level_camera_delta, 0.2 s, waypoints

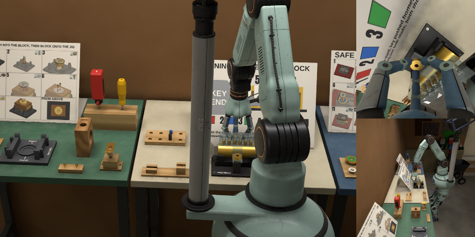R 206 1081 1644, 0 100 0, 0 0 -100, 21, tips 0 -17 146, 17 10 146, -16 10 146. Base. Camera 1163, 0 53 85, 100 -1 0

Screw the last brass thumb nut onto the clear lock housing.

R500502500500500500485t501508497i487493494m511495495 B500500500
